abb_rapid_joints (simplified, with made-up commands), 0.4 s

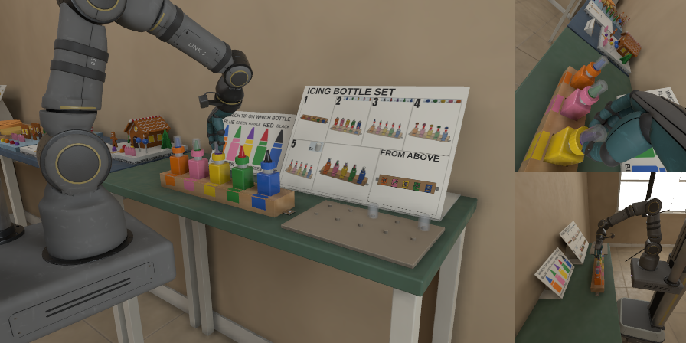R joints 7 7 9 112 42 58 -98, 425 111 134, 0 0 -100, 23 97 0, 15, tips 13 25 104, 20 53 105, 5 51 104. Torso joints 510. Base. Camera -98 -661 329, 62 74 -28, 76 -65 -4
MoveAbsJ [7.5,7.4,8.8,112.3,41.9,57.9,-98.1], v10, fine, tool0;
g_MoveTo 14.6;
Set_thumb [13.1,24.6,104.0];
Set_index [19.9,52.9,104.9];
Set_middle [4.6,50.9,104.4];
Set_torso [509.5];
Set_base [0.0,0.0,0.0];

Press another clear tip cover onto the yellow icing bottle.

MoveAbsJ [7.5,7.2,8.7,112.3,41.7,58.1,-97.9], v10, fine, tool0;
g_MoveTo 21.1;
Set_thumb [12.9,21.5,104.2];
Set_index [19.8,56.3,105.0];
Set_middle [4.6,54.1,104.6];
Set_base [0.0,-0.3,0.0];
